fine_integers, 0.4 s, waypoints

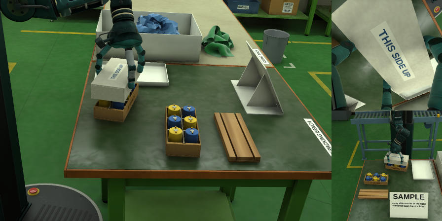R 335 39 106, 2 1 -100, -48 88 -1, 117, tips 0 -63 153, 64 37 152, -55 32 153. Base. Camera 570 -986 586, -9 87 -49, 99 14 7
33513,3877,10631,-7762,30207,-8,11748,0,-6349,15287,6437,3716,15204,-5482,3165,15311,0,0,0

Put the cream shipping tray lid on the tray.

33516,3903,9398,-7763,30211,-12,10215,100,-5730,15312,4045,2421,15402,-3973,3160,15335,-1,0,0
